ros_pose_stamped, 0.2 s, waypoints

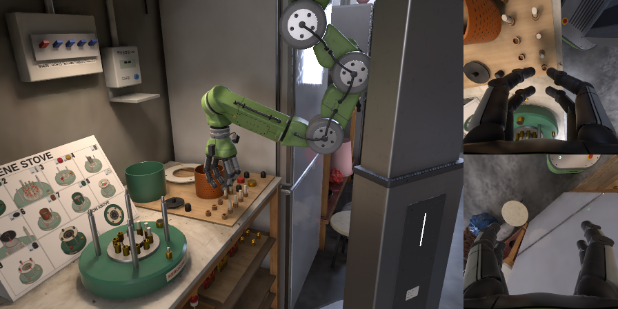R 465 -296 226, 0 0 -100, 0 100 0, 126, tips 18 -74 147, 18 74 147, -18 74 147, -18 -74 147. L 223 380 122, -1 0 -100, -88 -48 0, 17, tips 18 16 147, 18 -17 147, -18 -16 146, -18 16 146. Base. Camera -660 726 542, 87 -37 -33, -41 -91 -4
right_pose: {position: {x: 0.4654, y: -0.2961, z: 0.2258}, orientation: {x: 0.000, y: -1.000, z: 0.000, w: 0.001}}
right_gripper: {position: 0.1261}
right_thumb: {thumb_x: 0.0184, thumb_y: -0.0738, thumb_z: 0.1467}
right_index: {index_x: 0.0184, index_y: 0.0736, index_z: 0.1467}
right_middle: {middle_x: -0.0184, middle_y: 0.0736, middle_z: 0.1467}
right_ring: {ring_x: -0.0184, ring_y: -0.0737, ring_z: 0.1467}
left_pose: {position: {x: 0.2226, y: 0.3799, z: 0.1224}, orientation: {x: -0.861, y: 0.509, z: 0.003, w: 0.000}}
left_gripper: {position: 0.0171}
left_thumb: {thumb_x: 0.0184, thumb_y: 0.0164, thumb_z: 0.1465}
left_index: {index_x: 0.0184, index_y: -0.0167, index_z: 0.1467}
left_middle: {middle_x: -0.0184, middle_y: -0.0165, middle_z: 0.1464}
left_ring: {ring_x: -0.0184, ring_y: 0.0165, ring_z: 0.1464}
base: {forward: 0.0000, left: 0.0000, turn_left: 0.000}

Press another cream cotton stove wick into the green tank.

right_pose: {position: {x: 0.4655, y: -0.2959, z: 0.2258}, orientation: {x: 0.000, y: -1.000, z: 0.001, w: 0.001}}
left_pose: {position: {x: 0.2263, y: 0.3685, z: 0.0851}, orientation: {x: -0.861, y: 0.509, z: 0.000, w: -0.002}}
left_gripper: {position: 0.0172}
left_thumb: {thumb_x: 0.0183, thumb_y: 0.0165, thumb_z: 0.1465}
left_index: {index_x: 0.0184, index_y: -0.0160, index_z: 0.1470}
left_middle: {middle_x: -0.0184, middle_y: -0.0160, middle_z: 0.1469}
left_ring: {ring_x: -0.0184, ring_y: 0.0160, ring_z: 0.1469}
base: {forward: 0.0000, left: 0.0002, turn_left: 0.000}
